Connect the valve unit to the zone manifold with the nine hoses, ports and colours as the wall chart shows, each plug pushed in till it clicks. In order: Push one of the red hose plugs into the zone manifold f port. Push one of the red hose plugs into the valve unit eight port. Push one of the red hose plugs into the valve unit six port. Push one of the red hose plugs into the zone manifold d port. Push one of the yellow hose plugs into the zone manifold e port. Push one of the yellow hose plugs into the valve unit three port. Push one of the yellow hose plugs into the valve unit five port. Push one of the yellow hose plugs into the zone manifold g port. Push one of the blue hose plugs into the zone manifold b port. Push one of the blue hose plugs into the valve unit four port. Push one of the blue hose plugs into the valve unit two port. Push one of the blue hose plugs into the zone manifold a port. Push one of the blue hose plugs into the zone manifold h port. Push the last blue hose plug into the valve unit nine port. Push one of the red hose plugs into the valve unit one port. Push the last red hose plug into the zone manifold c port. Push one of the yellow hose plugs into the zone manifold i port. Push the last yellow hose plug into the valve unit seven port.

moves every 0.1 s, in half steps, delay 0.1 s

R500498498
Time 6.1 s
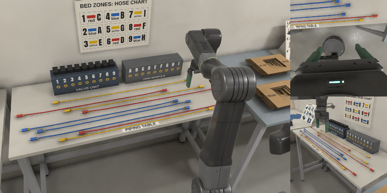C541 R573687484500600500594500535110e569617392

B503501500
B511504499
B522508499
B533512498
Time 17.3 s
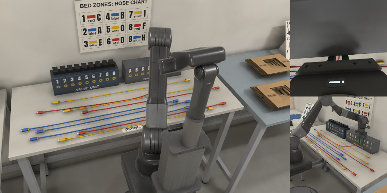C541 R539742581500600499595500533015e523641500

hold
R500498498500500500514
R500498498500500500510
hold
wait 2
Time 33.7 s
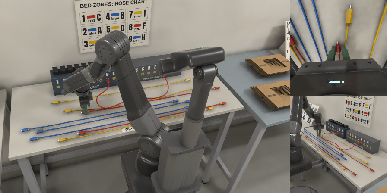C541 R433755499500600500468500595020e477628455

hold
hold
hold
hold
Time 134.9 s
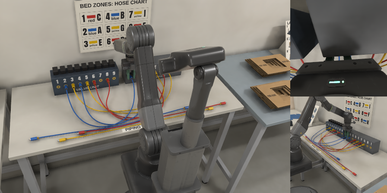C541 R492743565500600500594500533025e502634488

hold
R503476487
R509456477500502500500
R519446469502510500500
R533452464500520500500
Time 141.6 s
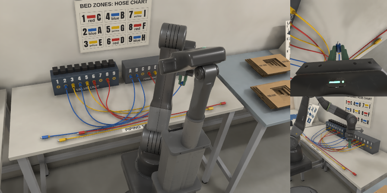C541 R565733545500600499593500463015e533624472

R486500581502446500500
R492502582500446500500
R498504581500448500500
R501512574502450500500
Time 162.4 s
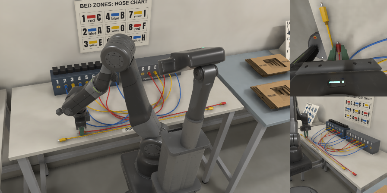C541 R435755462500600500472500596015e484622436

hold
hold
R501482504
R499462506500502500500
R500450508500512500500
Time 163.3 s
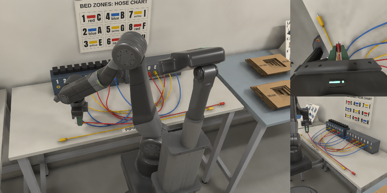C541 R434739467500600500493500600015e494618435

R466462576500552500500
R460482585500554500500
R458494586500554500500
R456500584500552500500
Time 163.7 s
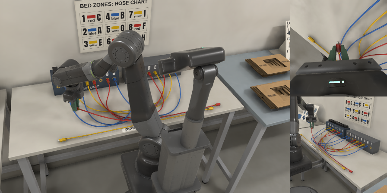C541 R426732484500600500533500594015e491620441

R454500585502552500500
R451500581502554500500
R446502574500554502500
R435502566500552502500
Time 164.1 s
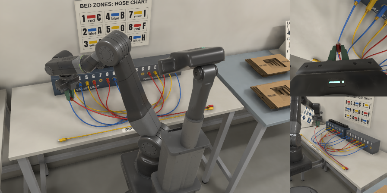C541 R415732502501600500567500574015e479626451

R430504562500552502500
R435512554502550501500
R446522550502544500500
R463530544500530500500
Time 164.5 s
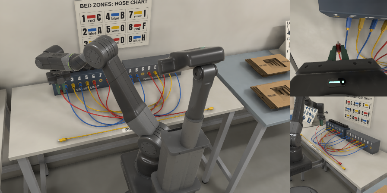C541 R400735515501600500590499543015e466636460

R479532540500516502500
R488524536
R491514531500502502500
R496506517
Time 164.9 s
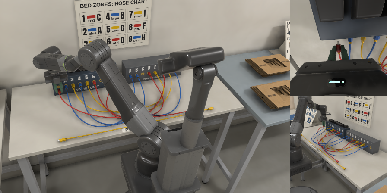C541 R395741524500600500594500533015e459644466

hold
hold
hold
hold
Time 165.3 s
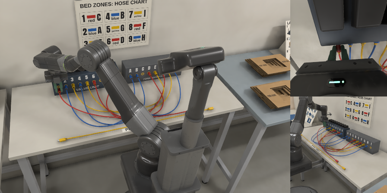C541 R394741525500600500595500533015e458645468

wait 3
R499498504
R497500513
R496500517
R494498518
R492498520
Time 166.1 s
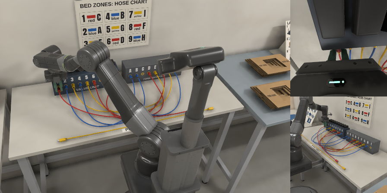C541 R393742528500600500595500533015e457647469

R493498524
R495498522
R497498513
R499500504
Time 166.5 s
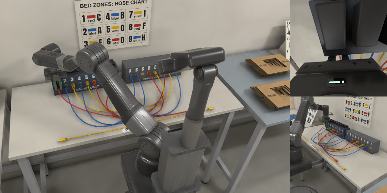C541 R392742530501600499595500533015e455650472

R501500498
hold
hold
R502498500
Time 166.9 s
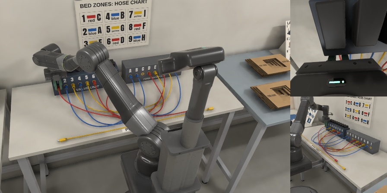C541 R392742530500600500595500533015e455649471

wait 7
R501498498500500500515
R501498498500500500510
hold
hold
hold
hold
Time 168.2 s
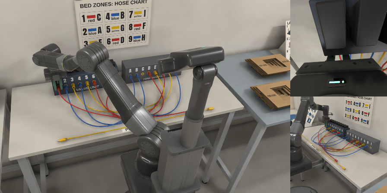C541 R392742530500600500595500533030e455649471

hold
hold
hold
hold
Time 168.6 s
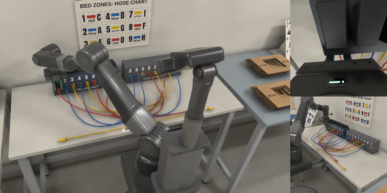C541 R392742530500600500595500533025e455649471

R508478490
R516458480
R530446472500506500500
R548450470500512500500
R575462476500518500500
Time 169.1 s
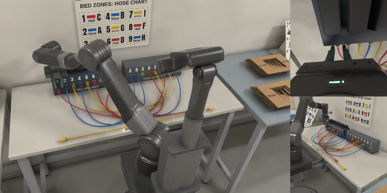C541 R395735527500600500595500531025e460644468

R599480483500524500500
R614492488500528500500
R620496488500530500500
R624496487500530500500
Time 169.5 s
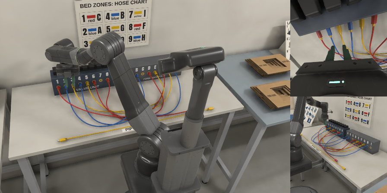C541 R415730523500600500599500514025e474632462

R624498487500530498500
R624498487500530498500
R622498488500530500500
R625498489500530500500
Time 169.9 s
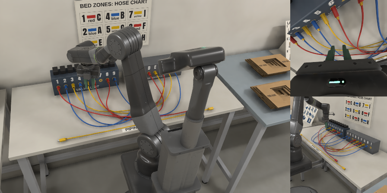C541 R442730521500600500600500491025e490623457

R625500491500530498500
R623500492500530498500
R621500492500530498500
R621500492500530498500
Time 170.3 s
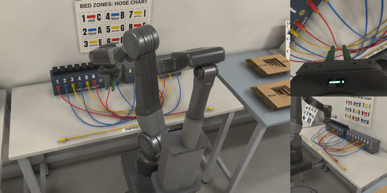C541 R469730519499600500595500469025e504618451

R621498490502530500500
R623498490502530500500
R625498489500530498500
R625498489500530498500
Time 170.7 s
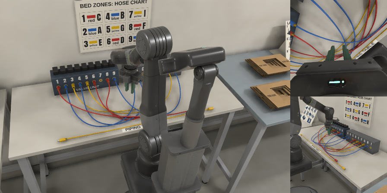C541 R495730517499600500585501448025e515616445

R625498489500530498500
R625500491500530498500
R623500492500530498500
R623498492500530498500
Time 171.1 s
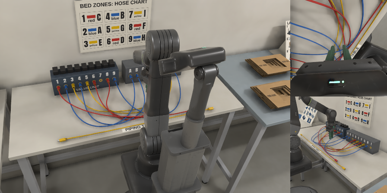C541 R522730514499600500571501430025e521615441

R623498492499530496500
R623500492499530496500
R623500492500530498500
R621506492500528498500
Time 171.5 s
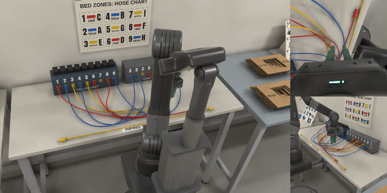C541 R549730512499600500553500415025e525615443

R613516492500528498500
R587534494501524498500
R559550496500520498500
R533552500499512496500
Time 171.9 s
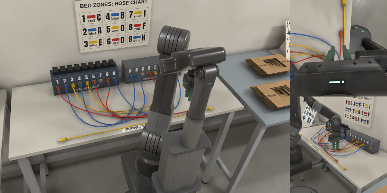C541 R572734510499600500534501406025e532617451

R513544501
R502526500500502498500
hold
hold
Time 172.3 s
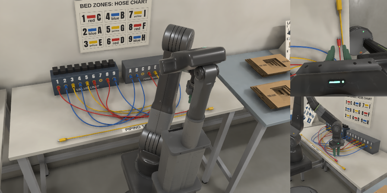C541 R577743510500600500529500404025e536619459

hold
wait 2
R496500499
hold
hold
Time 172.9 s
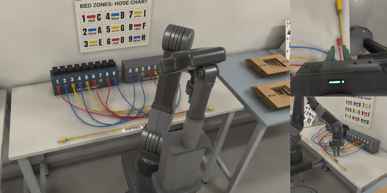C541 R576743510500600500528500404025e536619459

hold
R500512498500500500495
R499524496
R499532496
R499534496502498500500
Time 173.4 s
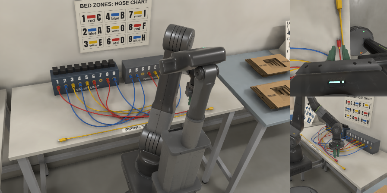C541 R576747510500600500529500404020e537620461

R499532496
R500526498
R500520500
R500516498
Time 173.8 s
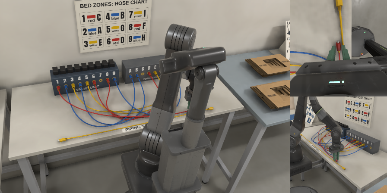C541 R577753510500600500529500404020e539622465

R498508499
R498502499
R498502499500500500480
hold
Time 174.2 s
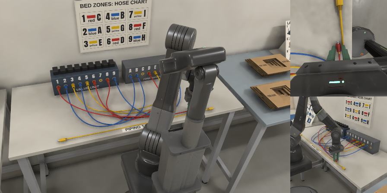C541 R577755510500600500529500404020e540622467

hold
hold
hold
hold
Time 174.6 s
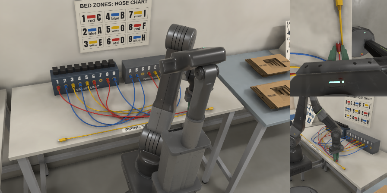C541 R577755510500600500529500404015e540622467

hold
hold
R496484501
R495464503
R493450504500490500500
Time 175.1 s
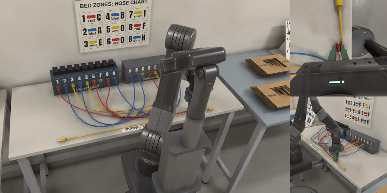C541 R576753510500600500529500404015e539622466

R489442507500480500500
R479434515500468500500
R465430525500458500500
R449442537500452500500
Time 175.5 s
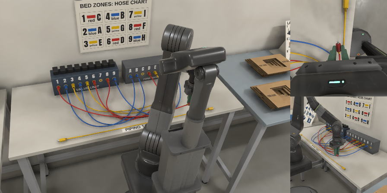C541 R574741512500600500543500410015e534619457

R437462546500452500500
R426482554498452500500
R423494557500450502500
R421498558500448502500
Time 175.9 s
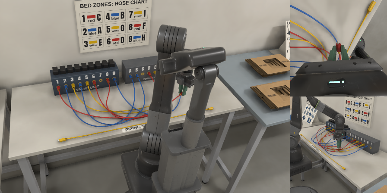C541 R561732522501600500572499431015e529617455

R422498559500448502500
R420502560500448500500
R421502558500450500500
R421500558500450502500
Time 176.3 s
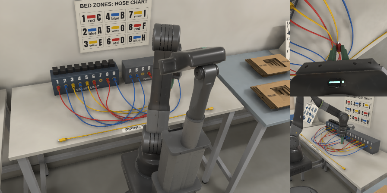C541 R544732535501600500593499464015e524619462

R421500558502448501500
R423502557502448501500
R425504559500450502500
R435512556500454500500
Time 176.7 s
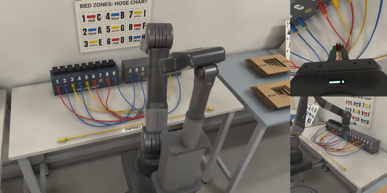C541 R526733548500600500600500502015e518623471

R448522551500460500500
R465530543500474502500
R480532538502488501500
R487524534502496500500
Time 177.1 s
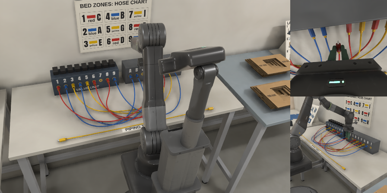C541 R514737559500600499595500531015e513628481

R491514531
R494506518
hold
R500498498
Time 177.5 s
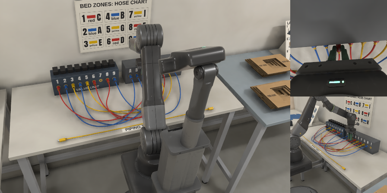C541 R512741566500600500595500533015e511632488

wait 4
R501498498
hold
hold
hold
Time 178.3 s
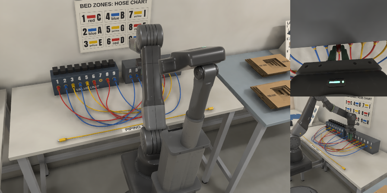C541 R512741566500600500595500532015e511632488

R499500504
R496502511
R493502514
R493498516
R492496520
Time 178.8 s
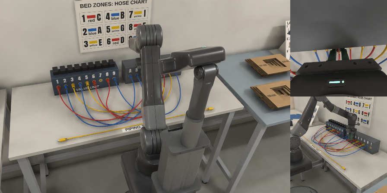C541 R512742568500600500595500532015e511634489

R491498525
R492500520
hold
R499500502
